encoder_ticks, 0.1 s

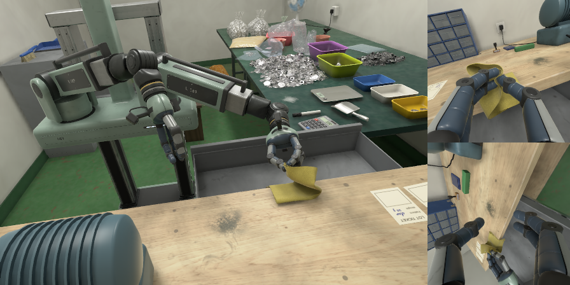R joints -50 104 54 -20 -67 -150, 499 243 1015, 62 25 -74, -69 -28 -67, 50, tips 0 -34 146, 12 33 147, -12 33 147. L joints 59 75 48 90 -71 -29, 519 507 947, 97 -21 -8, -23 -94 -26, 0, tips 0 5 146, 12 -7 148, -12 -8 146. Torso joints 576. Camera 1004 300 1369, -83 5 -55, 12 99 -9
1482,3227,54,1820,1290,339,50,0,-34,146,12,33,147,-12,33,147,2722,2905,48,3073,1239,1714,0,0,5,146,12,-7,148,-12,-8,146,576

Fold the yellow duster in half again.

1482,3227,54,1820,1290,338,50,0,-34,146,12,33,147,-12,33,147,2717,2900,40,3045,1233,1370,0,0,-3,142,12,2,144,-12,-5,144,576
